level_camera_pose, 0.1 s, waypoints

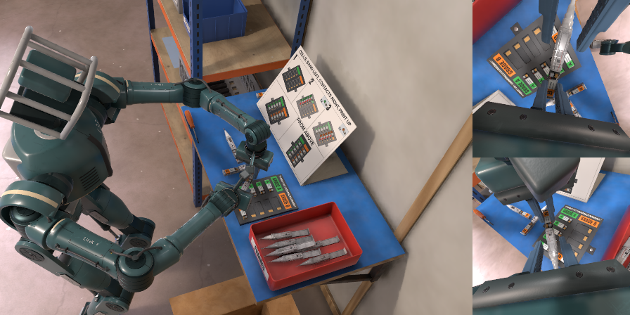R 91 1257 856, 32 66 68, 90 0 -43, 33. L 127 1276 935, 0 100 0, -90 0 43, 15. Base. Camera 1378, 5 79 62, 100 -6 0
R523814464532566568590500457033 L532819484500600500410500543015 B500500500

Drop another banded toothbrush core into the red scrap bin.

R525819469532566568590500457032 L530818480501600500409501541000
